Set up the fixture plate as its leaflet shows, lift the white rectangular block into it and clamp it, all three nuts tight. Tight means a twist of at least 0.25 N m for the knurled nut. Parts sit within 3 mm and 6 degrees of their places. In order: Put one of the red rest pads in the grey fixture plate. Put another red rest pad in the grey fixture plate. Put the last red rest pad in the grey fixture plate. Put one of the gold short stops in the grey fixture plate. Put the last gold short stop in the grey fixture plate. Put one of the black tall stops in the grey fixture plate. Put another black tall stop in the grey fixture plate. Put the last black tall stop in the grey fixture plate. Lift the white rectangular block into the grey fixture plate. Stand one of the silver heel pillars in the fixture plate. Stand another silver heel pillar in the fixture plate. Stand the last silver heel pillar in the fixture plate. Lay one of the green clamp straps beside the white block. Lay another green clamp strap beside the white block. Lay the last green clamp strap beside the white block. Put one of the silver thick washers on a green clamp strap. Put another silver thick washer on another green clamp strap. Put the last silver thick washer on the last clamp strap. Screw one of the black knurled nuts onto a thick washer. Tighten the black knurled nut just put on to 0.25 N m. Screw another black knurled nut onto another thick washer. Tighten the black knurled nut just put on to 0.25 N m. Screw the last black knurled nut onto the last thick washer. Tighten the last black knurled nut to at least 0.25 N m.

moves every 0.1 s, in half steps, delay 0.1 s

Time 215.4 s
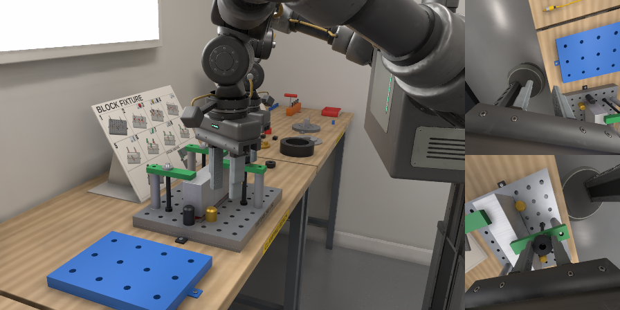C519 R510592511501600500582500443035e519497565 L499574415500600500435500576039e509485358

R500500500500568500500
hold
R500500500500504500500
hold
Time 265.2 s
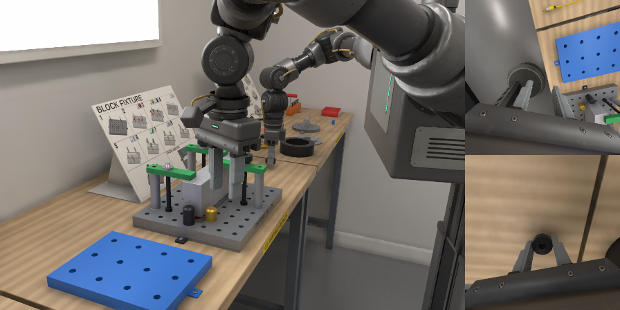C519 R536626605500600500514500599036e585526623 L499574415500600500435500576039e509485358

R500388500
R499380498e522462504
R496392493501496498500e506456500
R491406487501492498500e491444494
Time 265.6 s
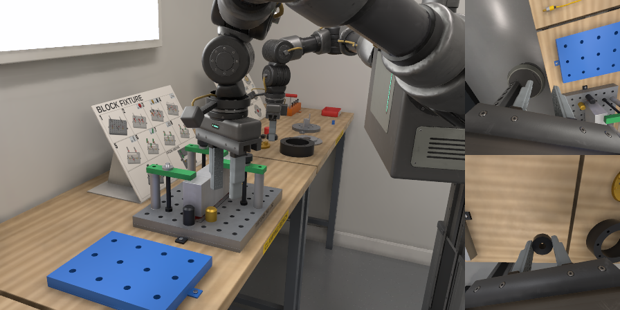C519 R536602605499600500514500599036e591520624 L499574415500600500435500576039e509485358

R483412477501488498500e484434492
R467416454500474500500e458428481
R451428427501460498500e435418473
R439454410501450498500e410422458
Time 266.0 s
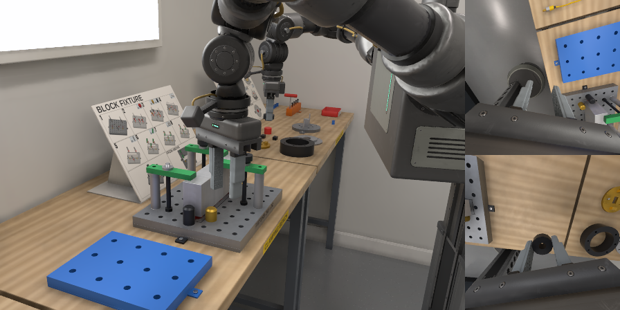C519 R530584597499600501499499600036e586507622 L499574415500600499435500576039e509485358

R431476399500444500500e403438452
R427492398498442499500e398458446
R426498396498442499500e393468437
R427500394498442501500e397474429
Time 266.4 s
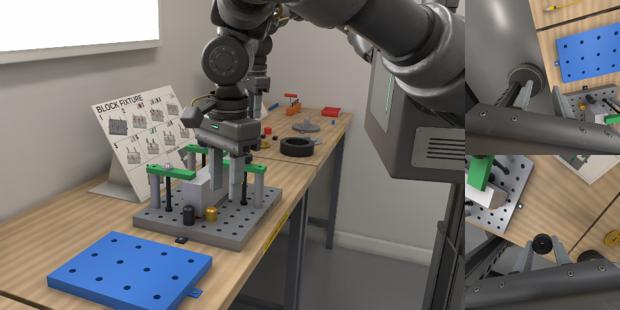C519 R516579576500600501459499591036e566493612 L499574415500600500435500576039e509485358

R427500394498440501500e404478425
R428500394499440502500
R428500394500442500500
R428498394500442500500
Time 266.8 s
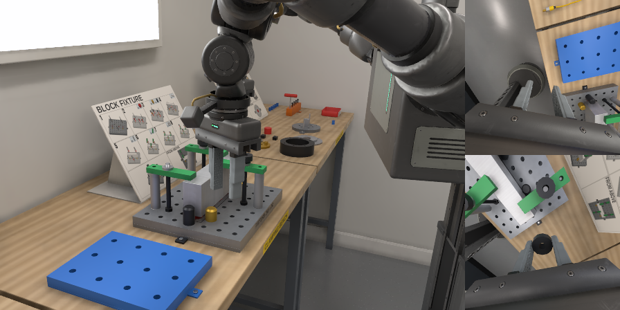C519 R500580554500600501424499565036e544488595 L499574415500600499435500576039e509485358

R427500398498442501500
R428500396498442501500
R430498397499442502500
R430498397499442502500
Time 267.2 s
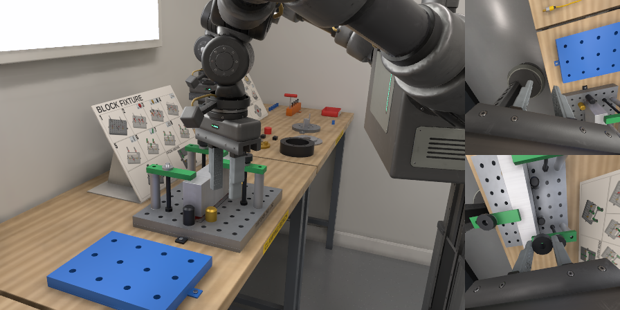C519 R485580531500600500404500527036e528488575 L499574415500600499435500576039e509485358

R428498396500442500500
R428500396500442500500
R432504404499446502500
R443518419499454502500
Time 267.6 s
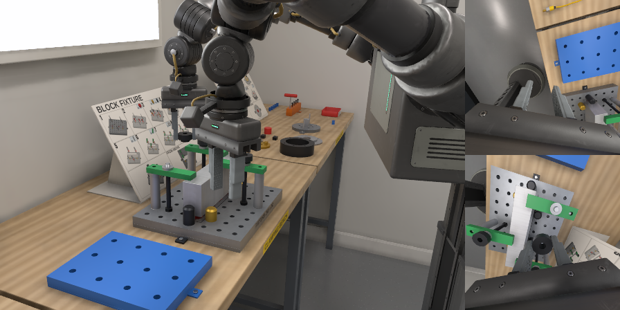C519 R469580509501600499401501483036e517489549 L499574415500600500435500576039e509485358

R459530442499466502500
R479534472499482502500
R491528494
R499516502
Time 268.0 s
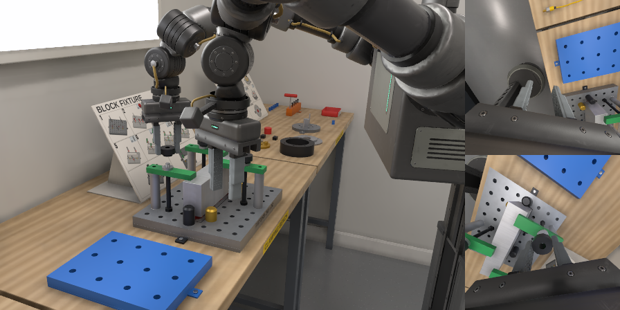C519 R462586498500600499407500463036e513494531 L499574414500600500435500576039e509485358

hold
hold
hold
hold
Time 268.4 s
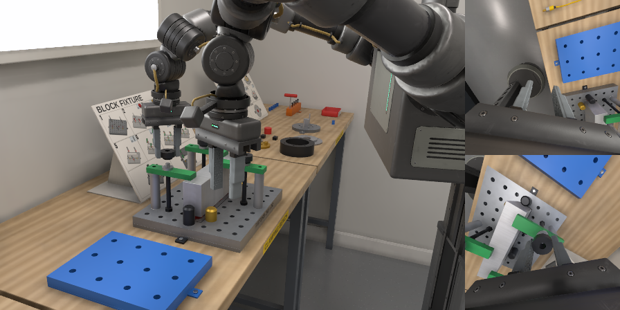C519 R462587498500600499407499463036e512496531 L499574415500600500435500576039e509485358

R501508502
R501516502
R502520501
R500516500
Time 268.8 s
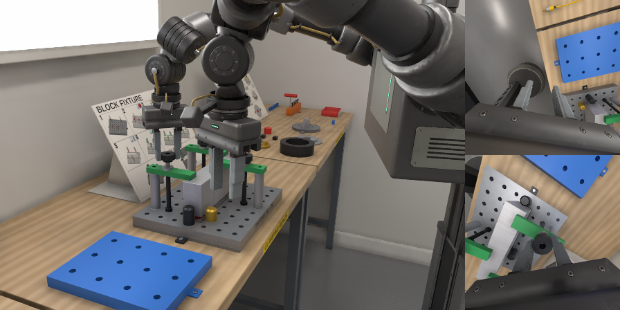C519 R462590498500600499407500463036e512497532 L499574415500600500435500576039e509485358

R500508500
hold
hold
hold
R500502500500546500500
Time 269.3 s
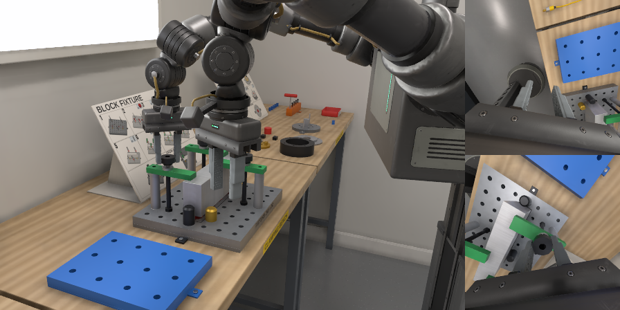C519 R462591498500600499407500463035e512498531 L499574415500600500435500576039e509485358

R500502500500594500500
R500502500500614500500
R500502500500616500500
R500502500500616500500
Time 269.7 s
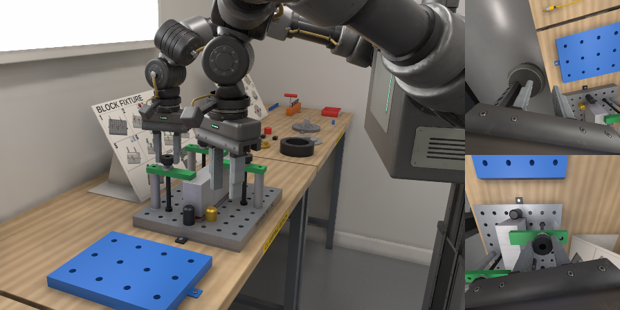C519 R462591498500600500404500527035e511502533 L499574415500600500435500576039e509485358

R502502501500616500500e497512503
R502502501500614500500e501498498
R502502501500614500500e501498498
R502502501500616500500e499504498
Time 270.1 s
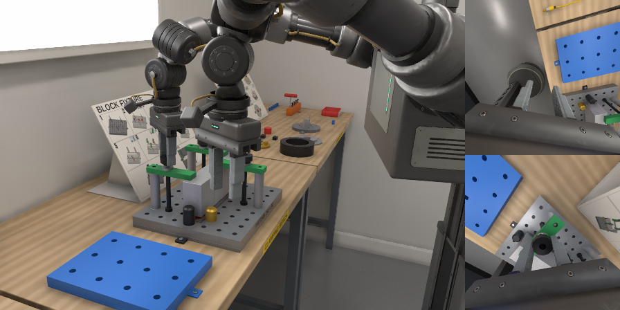C519 R462591498499600500457500590035e510505534 L499574415500600500435500576039e509485358

R502502501500616500500e499502498
R502502501500616500500e499500496
R502502501500614500500e501498498
R502502501500614500500e499504498
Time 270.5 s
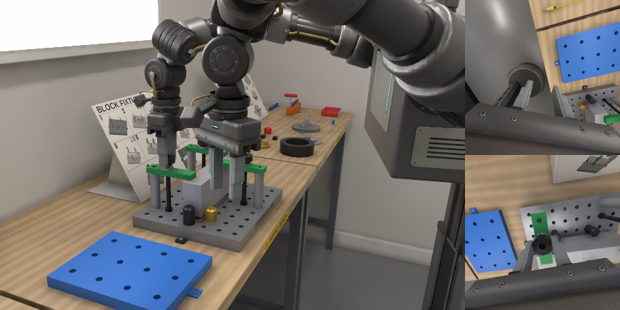C519 R462591498500600500541500591035e510505533 L499574415500600500435500576039e509485358

R502502501500614500500e499504498
R502502501500614500500e499500496
R502502501500616500500e500500500
R502502501500616500500e498504499
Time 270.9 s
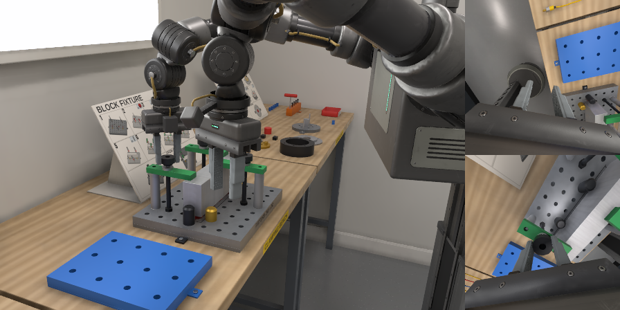C519 R462591498500600500596500530035e510505533 L499574415500600500435500576039e509485358

R500502500500616500500e499504498
R500502500500614500500e500502500
R500502500500614500500e499500496
R500502500500616500500e499502498
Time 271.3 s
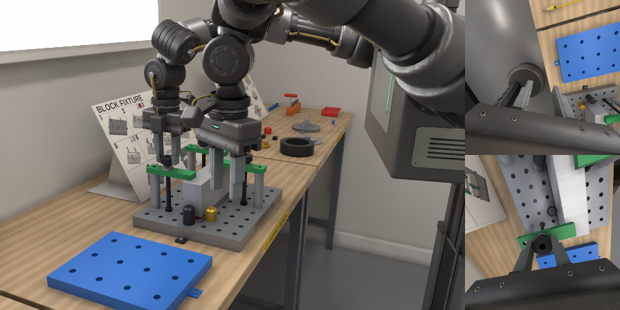C519 R462591498501600500585499447035e510505533 L499574415500600500435500576039e509485358

R500502500500616500500e499502502
R500502500500616500500e499502502
R500502500500606500500
R500502500500566500500
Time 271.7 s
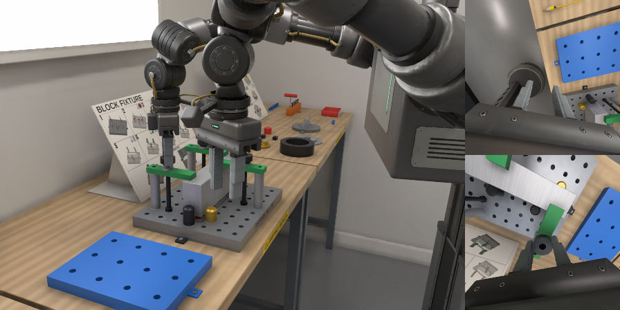C519 R462591498500600499516499401035e510505533 L499574415500600500435500576039e509485358

R500502500500524500500
Re501496498
hold
hold
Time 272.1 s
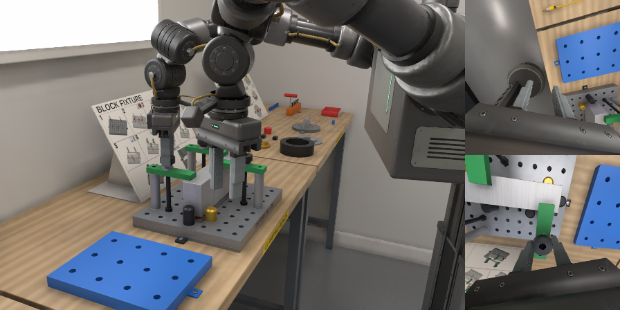C519 R462591498500600499496499400035e510506534 L499574415500600500435500576039e509485358

R500502500500500500514
hold
hold
hold
